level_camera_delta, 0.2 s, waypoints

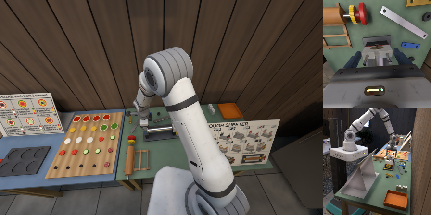R -105 702 432, 0 100 0, -12 0 99, 98. Base. Camera 810, 0 76 65, 100 0 0

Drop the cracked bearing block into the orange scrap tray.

R500502500500500500460 B501500500
